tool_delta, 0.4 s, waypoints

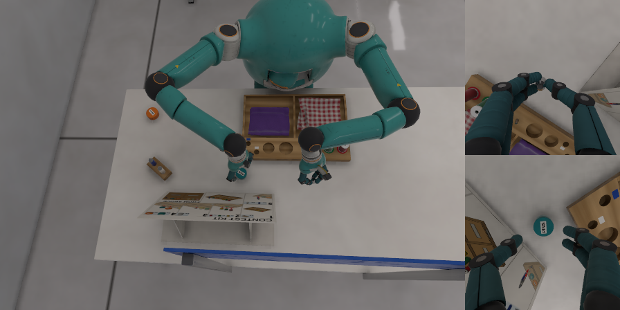R -77 1138 378, 0 100 0, 57 0 82, 64, tips 0 -41 145, 12 40 147, -12 40 147. L 177 1093 318, 13 96 -23, -86 0 -50, 7, tips 0 12 145, 12 -9 146, -12 -14 147. Base. Camera 1216, -9 93 36, 100 9 0

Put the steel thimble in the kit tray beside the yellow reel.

Ri500500500m500500500 L445473484514500450493t500492496i500503499m500510496
